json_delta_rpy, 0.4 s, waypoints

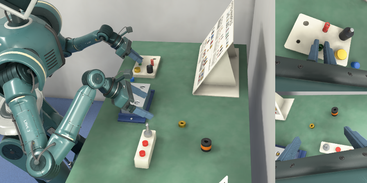R 467 -265 1035, 76 9 -64, 11 -99 0, 110. L 458 265 905, 71 -9 -70, -13 -99 0, 13. Base. Camera 460 -1263 1799, -1 82 -58, 100 -4 -8

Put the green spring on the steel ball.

{"left": {"position": {"x": 0.6, "y": -21.3, "z": 37.1}, "rotation": {"roll": 0.3, "pitch": 0.3, "yaw": -2.4}, "grip": 0.06}}
